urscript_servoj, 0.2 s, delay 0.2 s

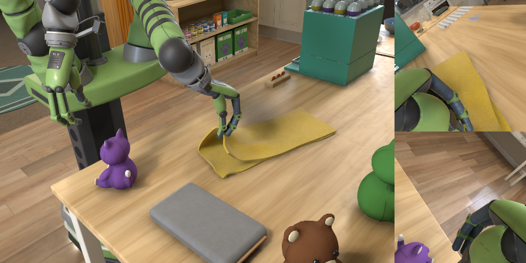R joints -15 12 -18 112 -46 53 87, 545 -354 218, -12 23 -97, 43 -87 -26, 43, tips 15 12 146, 23 69 144, 7 70 144. L joints -46 79 -38 45 -15 82 110, 729 -68 103, 3 -1 -100, -23 -97 0, 7, tips 15 -26 147, 23 -47 144, 6 -49 144. Torso joints 438. Camera 1297 -665 613, -64 56 -53, 69 72 -6
servoj([-0.2563, 0.2059, -0.3148, 1.9534, -0.8042, 0.9273, 1.5140]) # right
rq_move(162) # right
set_thumb([0.015, 0.012, 0.146]) # right
set_index([0.023, 0.069, 0.144]) # right
set_middle([0.007, 0.070, 0.144]) # right
servoj([-0.8002, 1.3814, -0.6632, 0.7820, -0.2683, 1.4225, 1.9250]) # left
rq_move(241) # left
set_thumb([0.015, -0.026, 0.147]) # left
set_index([0.023, -0.047, 0.144]) # left
set_middle([0.006, -0.049, 0.144]) # left
set_torso([0.438])

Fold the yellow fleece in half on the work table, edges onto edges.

set_index([0.023, 0.070, 0.144]) # right
servoj([-0.8058, 1.4231, -0.6527, 0.7625, -0.2660, 1.4068, 1.9355]) # left
rq_move(245) # left
set_thumb([0.015, -0.027, 0.147]) # left
set_index([0.023, -0.045, 0.143]) # left
